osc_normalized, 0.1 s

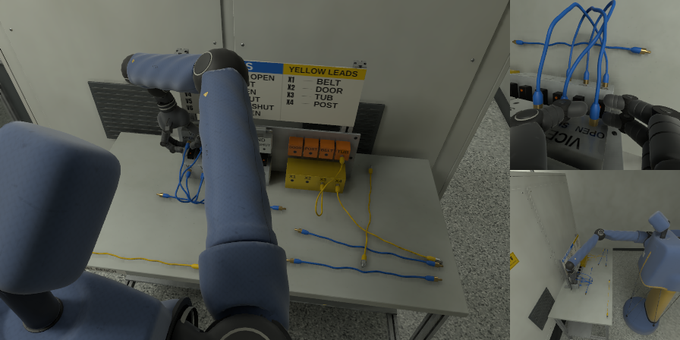R 895 114 145, -1 -24 -97, -5 97 -24, 22, tips 0 -23 159, 15 22 160, -15 22 160. Base. Camera -105 -270 1073, 70 10 -71, 14 -99 0

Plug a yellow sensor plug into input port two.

[-0.004, -0.004, 0.018, 0.000, 0.000, 0.000, 0.71, 0.000, 0.000, 0.000, 0.000, 0.000, 0.000, 0.000, 0.000, 0.000, 0.000, 0.000, 0.000]
